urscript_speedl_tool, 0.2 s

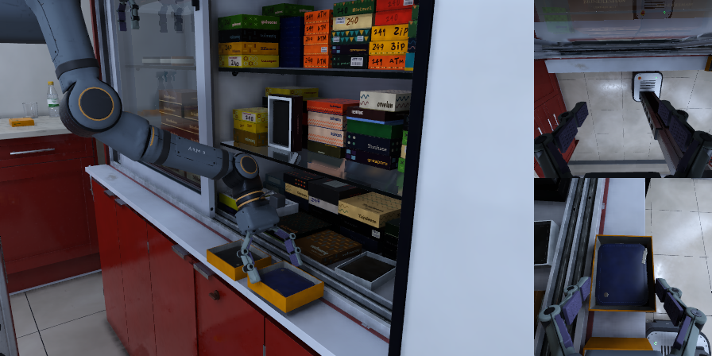R 22 419 802, 35 82 -45, -79 0 -61, 98. L -445 -92 1465, 0 100 0, 59 0 -81, 106. Camera 459, 0 26 96, 100 0 0

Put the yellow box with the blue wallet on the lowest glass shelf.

speedl(in_tool([0.078, 0.005, -0.104, 0.12, -0.03, -0.20]), a=5) # right
rq_move(26) # right
speedl(in_tool([0.001, 0.002, 0.000, 0.00, 0.00, 0.00]), a=5) # left
rq_move(0) # left
